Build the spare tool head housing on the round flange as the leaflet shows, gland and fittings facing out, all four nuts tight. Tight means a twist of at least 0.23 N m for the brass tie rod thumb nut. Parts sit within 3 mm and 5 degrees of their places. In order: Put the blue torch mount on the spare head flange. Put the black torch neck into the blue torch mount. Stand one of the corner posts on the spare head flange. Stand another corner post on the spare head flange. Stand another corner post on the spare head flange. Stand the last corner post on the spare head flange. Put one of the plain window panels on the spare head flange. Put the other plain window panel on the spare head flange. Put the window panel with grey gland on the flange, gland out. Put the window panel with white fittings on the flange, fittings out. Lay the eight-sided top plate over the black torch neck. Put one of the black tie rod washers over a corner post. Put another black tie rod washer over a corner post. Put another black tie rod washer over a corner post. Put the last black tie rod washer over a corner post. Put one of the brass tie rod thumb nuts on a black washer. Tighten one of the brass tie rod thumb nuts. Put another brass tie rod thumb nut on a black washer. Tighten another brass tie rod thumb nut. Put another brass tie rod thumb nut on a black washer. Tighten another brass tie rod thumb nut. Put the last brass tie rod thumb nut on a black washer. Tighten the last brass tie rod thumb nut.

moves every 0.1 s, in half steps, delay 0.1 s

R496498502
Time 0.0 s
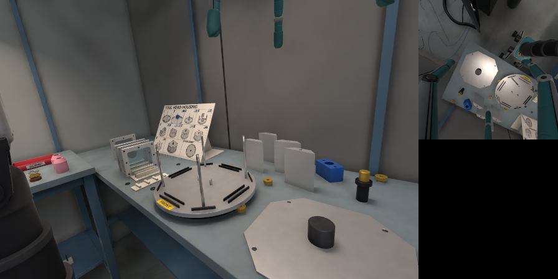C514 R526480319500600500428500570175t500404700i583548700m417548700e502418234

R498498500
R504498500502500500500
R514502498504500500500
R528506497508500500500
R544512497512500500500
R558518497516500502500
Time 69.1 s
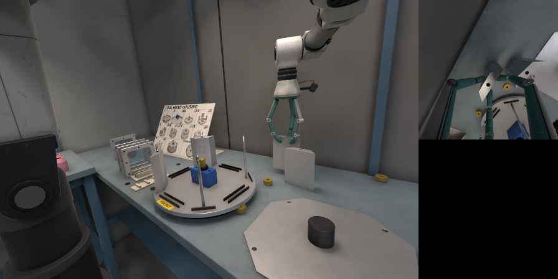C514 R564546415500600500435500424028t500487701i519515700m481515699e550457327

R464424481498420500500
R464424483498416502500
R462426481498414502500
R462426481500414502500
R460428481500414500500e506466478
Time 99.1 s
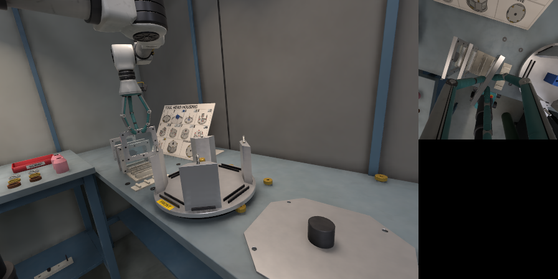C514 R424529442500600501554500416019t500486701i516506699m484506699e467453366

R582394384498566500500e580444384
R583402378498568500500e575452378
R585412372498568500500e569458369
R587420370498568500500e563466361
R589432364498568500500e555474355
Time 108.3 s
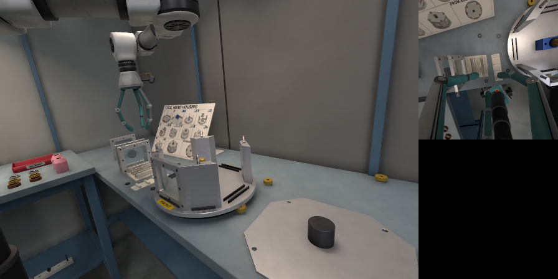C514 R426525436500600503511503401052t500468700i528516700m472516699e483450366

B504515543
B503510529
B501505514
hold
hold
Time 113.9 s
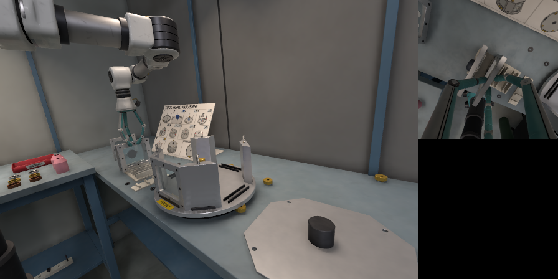C514 R408545460500600500566500425018t500491700i516510699m484510700e468459396

R545426469500502500500
R575422446500512500500
R600418428500526500500
R618420416500542500500
R624422413500554500500
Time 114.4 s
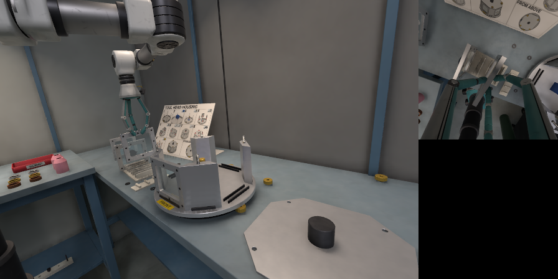C514 R420532452500600500560501420018t500491700i516510699m484510700e474453386

R630428413498560500500
R632430415498562500500
R636436417498564500500
R640440421498564498500
R644446423498566498500
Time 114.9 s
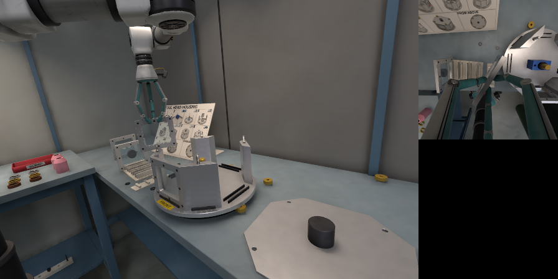C514 R446519436499600501523501403018t500491700i516510699m484510700e483451358

R645450429498564500500
R649456435500564500500
R653460441500564500500
R659470449500564498500
R661478457498564498500
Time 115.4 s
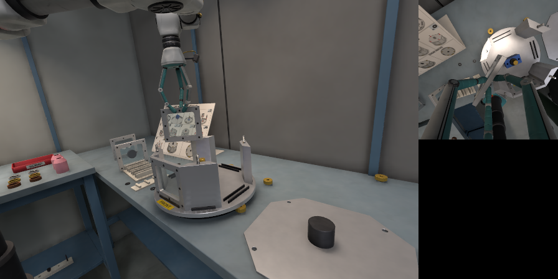C514 R475511423499600501480500402018t500491700i516510699m484510700e484451336

R657488469498556498500
R644494481498544498500
R612498490500528498500
R576500496
R542498499
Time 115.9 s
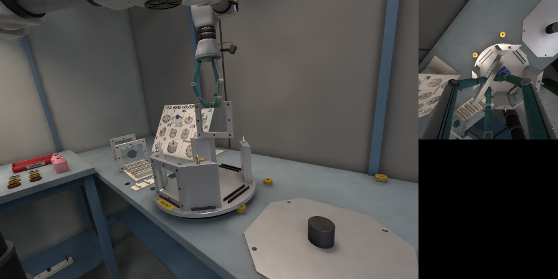C514 R503510418499600500450499413018t500491700i516509699m484510700e483451332

R520498500
R508496500
hold
hold
hold
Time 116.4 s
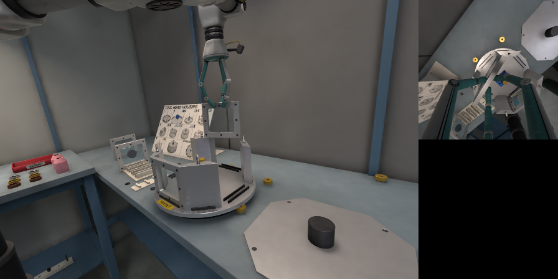C514 R508511418499600500449500414018t500491700i516509699m484510700e483451333

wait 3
R494498492508502498500
R490504488514502496500
R492516486514504498500
R496526490510506498500
R504540496504512500500
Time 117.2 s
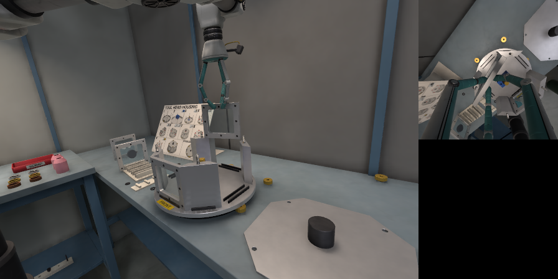C514 R507512417501600506448506415018t500490700i516509699m484510700e482451327

R508548502502518500500
R510552504500524500500
R510554508500526500500
R508554510500528500500
R508558512500526500500
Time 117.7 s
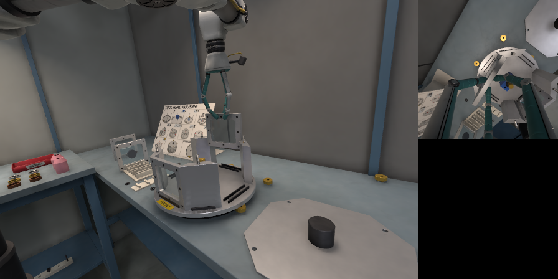C514 R509521418501600507439506421018t500490700i516509699m484510700e482452327

R508564512502520500500
R508570510
R508562508
R504548504500502498500
R502528502
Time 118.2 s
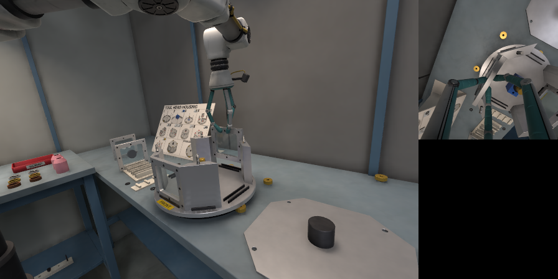C514 R512536421502600507430506429018t500490701i516509699m484510700e483453331

R498514500
hold
R498500498
hold
hold
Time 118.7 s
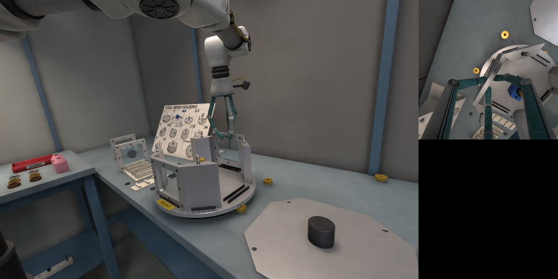C514 R512539421503600506429506429018t500490701i516509699m484510700e483454331

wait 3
R496496498
R496500498502500500500
R496504498
R496508498
R496508498
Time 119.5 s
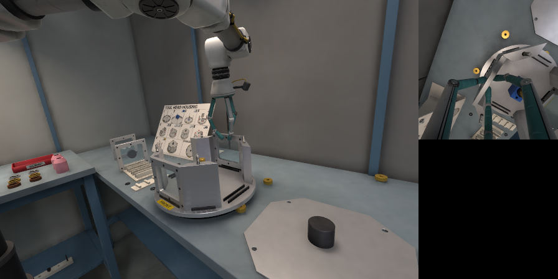C514 R512541421503600507430507429018t500490701i516509699m484510700e483454331

R496510498
R498508498
R498508498
R498506498
R496502498
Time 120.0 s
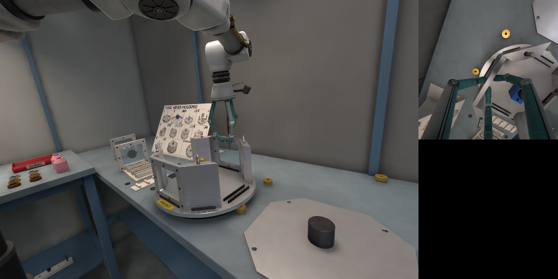C514 R512543421503600507430507429018t500490701i516509699m484509700e483454331

hold
hold
R498494498
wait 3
R496496498
hold
Rt500514495i500500501m501500500
Rt500502499i500500501m501500500
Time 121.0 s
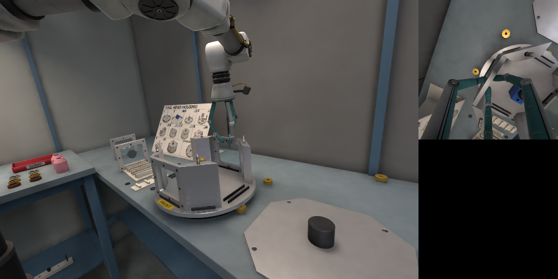C514 R512543421503600507430507429018t500490701i515509699m484509699e483454331

R496492500t500499500i501500500m499499500
R496488500t500497500m498498499
R496478500t500498500i502499499m497499499
R496466498t500498500i503500500m497500500
R488452502t500490499i507503500m494503500
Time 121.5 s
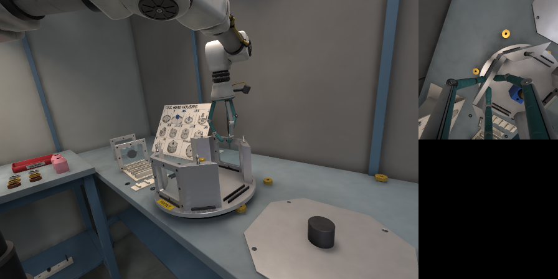C514 R512542421502600507430507429024t500487701i517511699m482511699e483454331

R468442509500496498500t500483499i511506500m490506500
R438436523500486500500t500483499i513507500m488507500
R401440536498468500500t500491499i508504500m493504500
R373448547496454500500t500498500i502501500m499501500
R355462555496442500500i498499500m502499500
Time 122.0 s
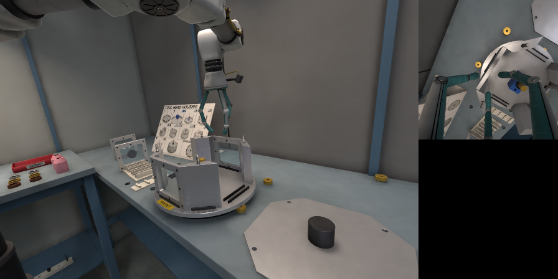C514 R503531425502600508436507423056t500468699i531518699m469518699e483453333

R347476557496434500500i497498500m503498500
R343488557496432500500
R343498557496430500500i498499500
R341504559496430500500e498508590
R343510559496432500500e494508598
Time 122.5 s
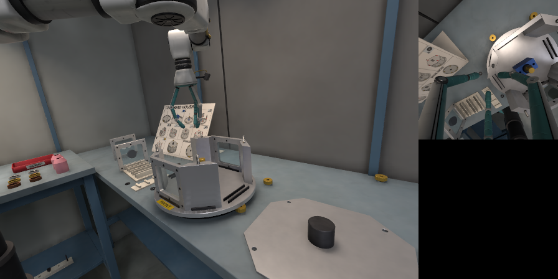C514 R477528435500600505470505405051t500468700i528516699m472516699e484454342

R343514559496432500500e490506604
R343518559496432500500
R345520561498430500500
R345524561498430498500
R345526561498430498500
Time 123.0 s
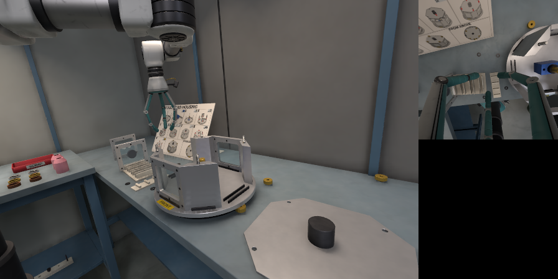C514 R447531447499600502516502401051t500468700i528516699m472516699e482456364

R347528563498432498500
R347530565498436498500e443518627
R353530565498446498500
R363530563500460498500
R381526556
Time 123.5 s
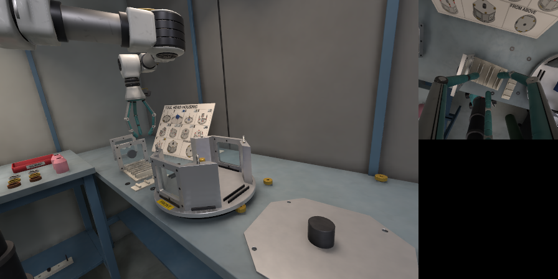C514 R418537460500600500557500418051t500468700i528516699m472516699e472460390

R411520542502488500500
R441514527
R468508515
R482504508
hold
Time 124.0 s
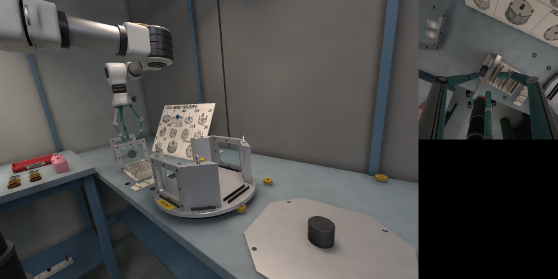C514 R401542469501600500566500425051t500468700i528516699m472516699e462463405

hold
hold
hold
hold
R496512496
R496526496498502500500
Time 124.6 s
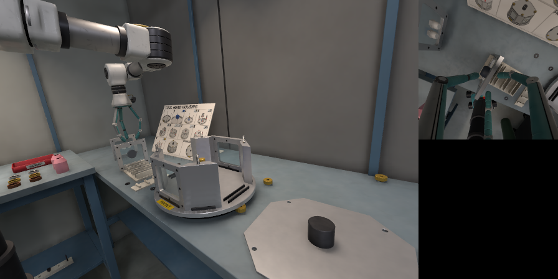C514 R400542469500600501566500425051t500468700i528516699m472516699e461463405

R496536496
R496536500
R494526500
R494516502
R494506502
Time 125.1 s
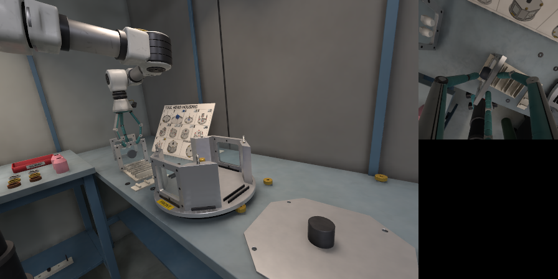C514 R400548469500600499565499424051t500468700i528516699m472516699e460466405

hold
hold
hold
Rt500514500i490494500m510494500
Ri488493500m512493500
Rt500514499m510494500
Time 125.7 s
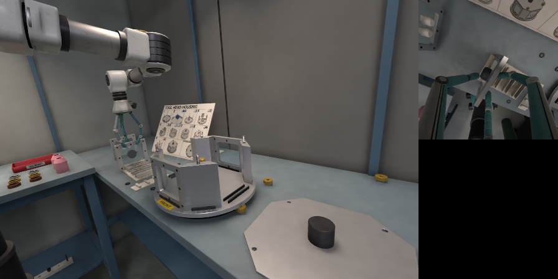C514 R399549469500600500565499424037t500477700i522513699m478513699e460466406

Rt500515498
Rt500515498
Rt500515497i499499500
Rt500517496i498496500m501496499
Ri497492500m502492499
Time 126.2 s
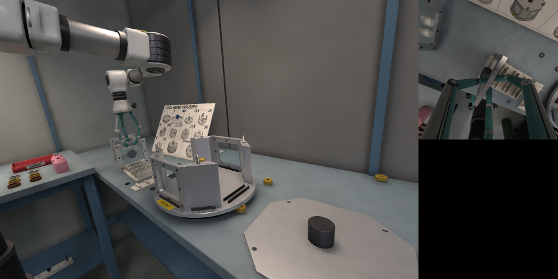C514 R399549469500600500565500424020t500493699i516513700m484513700e460466406

Ri497487499m503487498
Ri496482497m504482497
Rt500514495i496479496m504478496
hold
hold
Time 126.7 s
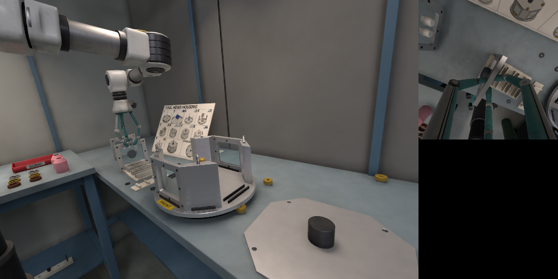C514 R399549469500600500565500424018t500490701i516509701m484510700e460466406

R498488498
R498476498
R498460500
R500444496
R518432480
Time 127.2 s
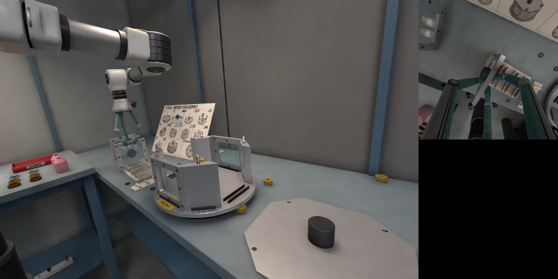C514 R399546470500600500565500424019t500488702i516507701m484507700e460464406

R541420459
R571410435500502500500
R596406416500504500500
R610408404500508500500e577456376
R618410398500510500500e573458361
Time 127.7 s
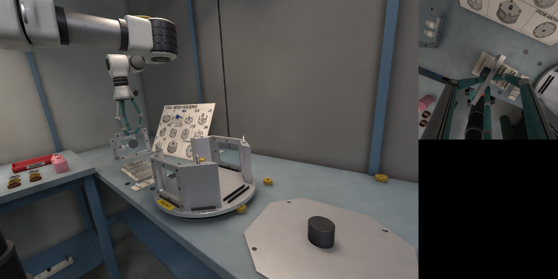C514 R408533462500600500564500424019t500488702i516507701m484507700e468459396

R622414396498512500500e567464351
R624420397498512500500e555472349
R628426397498512500500e545480345
R630430397498512500500e537480343
R634438397498512498500
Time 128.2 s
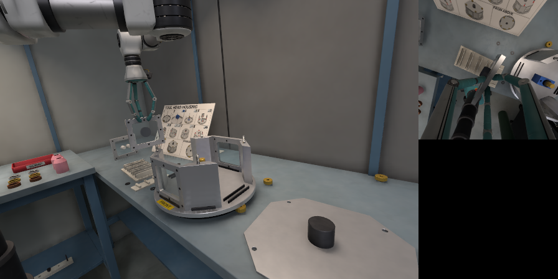C514 R433517442499600500559501419019t500488702i516507701m484507700e481452368

R636448399498512498500
R636464407
R628478417500506500500
R601492436500504500500
R571502457
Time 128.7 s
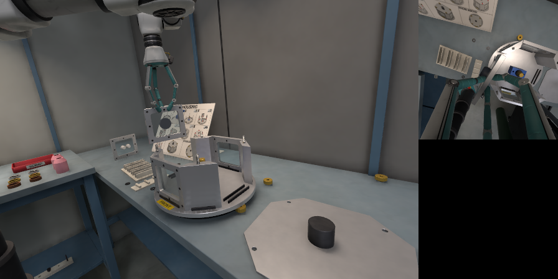C514 R459509424500600500553500415019t500487702i516507701m484507700e484450339

R540504477
R520502490
hold
hold
R498494498500500498500
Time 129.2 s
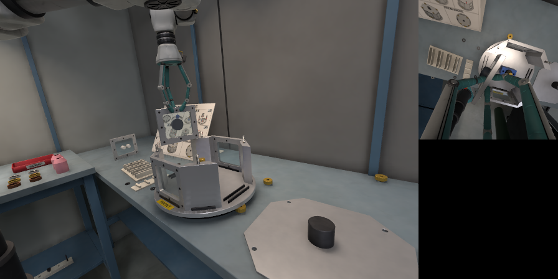C514 R469510418499600500552500415018t500487702i516507701m484506700e483451331

R498494498
hold
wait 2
R502498490506498504500
R506504484512496508500
R504516482512496508500
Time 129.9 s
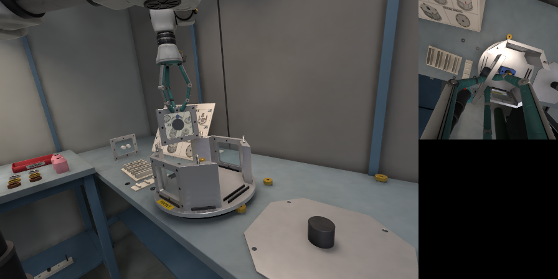C514 R470510418500600500552500415018t500487702i516507701m484506700e483451331

R498526486510494506500
R490538496504488502500
R486546502502480500500
R484552506502476500500
R484554508502474500500
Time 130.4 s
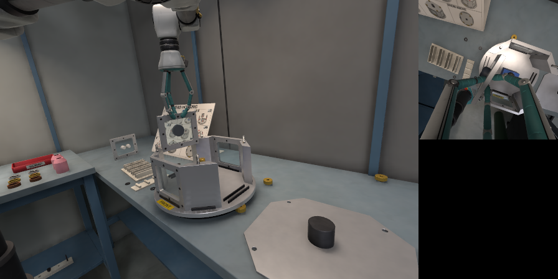C514 R470516417496600505557507418018t500487702i516507701m484506700e482451325

R484556510500472500500
R484556512500474500500
R484564512500480500500
R484570512
R486562508
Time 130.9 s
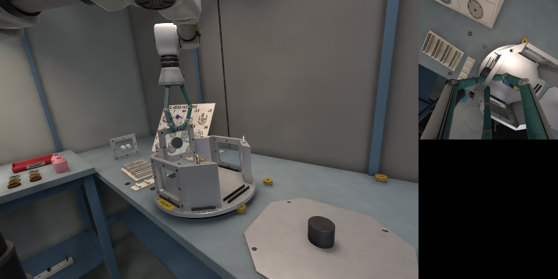C514 R467530419495600504571507430019t500487702i515507701m484506700e483453328

R490546506
R494526502
R494512500
R496504500
hold
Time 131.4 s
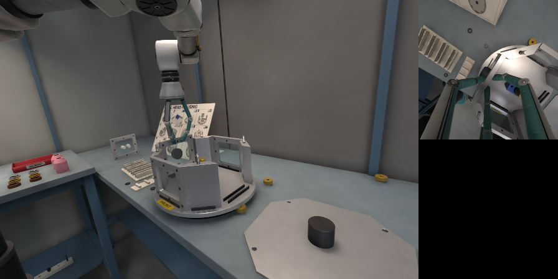C514 R466538420495600505572507431019t500487702i515507701m484506700e483453329

hold
hold
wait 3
R496496498502498500500
R492500498502496500500
R492504498
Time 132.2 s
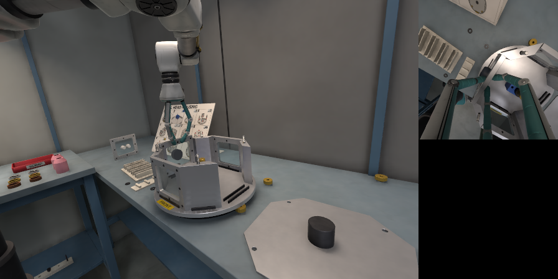C514 R466539420495600505572507431018t500487702i515507701m484506700e483453330

R492506498502496500500
R494508500
R496508498
R496510498
R496508498
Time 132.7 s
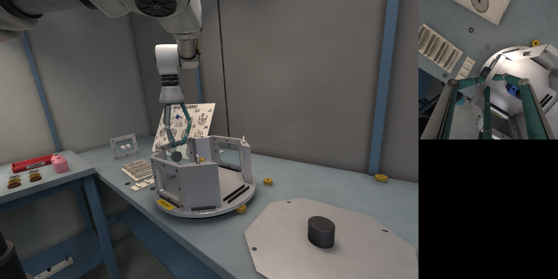C514 R465542420494600506574508433018t500487702i515507701m484506700e483454329

R496506498
hold
R498500498
hold
R498494498
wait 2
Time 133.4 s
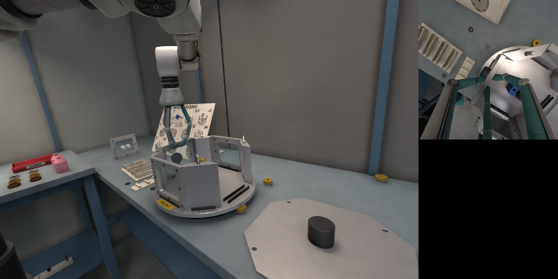C514 R465543420494600506574508433018t500487702i515507700m484506700e483454329

hold
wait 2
R496496500t500512496i500501499m501502499
R496494500t500502499i500501500m500501500
R496490500t500499500i501499500m499499500
R498482498t500496501i502497500m498497500
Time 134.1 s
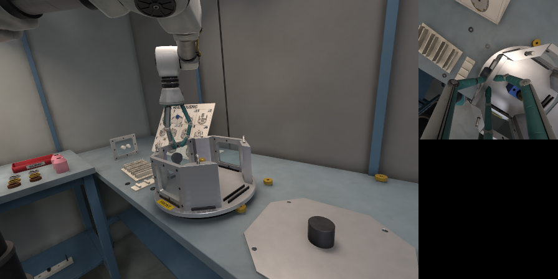C514 R465543420494600506574508433020t500488702i515510700m483509700e483454329

R498470498t500497500i502499500m498499500
R494458502t500498500i503500500m498501500
R472454521t500492498i505503499m495504499
R443456547t500489498i508506499m492507499
R408464576t500487498i511508499m489509499
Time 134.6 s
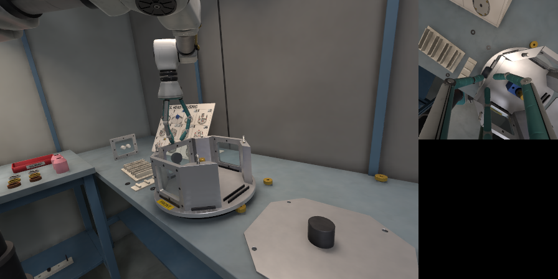C514 R463537422494600506574508433032t500479701i521510700m479510700e483453330

R384472600500500498500t500491499
R368482613498500498500i503502500m497502500
R362488617498500496500t500499500i499500500m501499500e485516670
R360494619m503499500e470514675
R360496619498500496500e458510673
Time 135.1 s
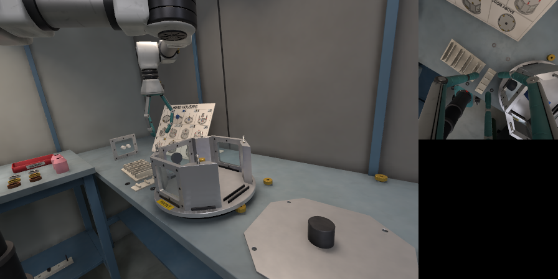C514 R439533444496600505574506433053t500468700i529516699m471516699e482457362

R361500621
R361504621498500498500
R363506623498498498500
R363508623498498498500
R365510625
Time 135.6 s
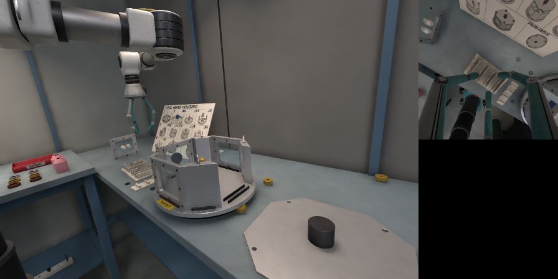C514 R416534466497600503574504433052t500468700i528516699m472516699e472459389

R367514625500500496500
R369516627500500496500
R371518629500500496500
R373522631
R377526632500498498500
